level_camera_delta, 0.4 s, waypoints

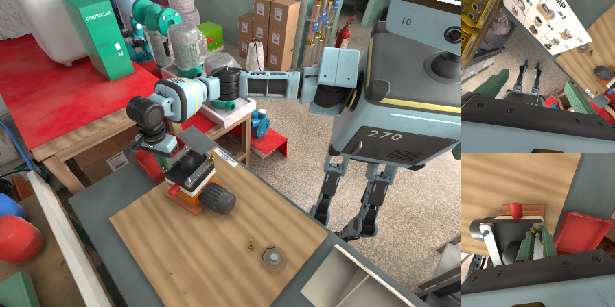R -230 586 492, 1 100 0, -93 1 37, 17. L 414 293 243, 0 100 0, -96 0 28, 110. Base. Camera 772, -3 74 67, 100 3 0

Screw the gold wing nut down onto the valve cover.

R501500498500543500483 L500500499 B500500500
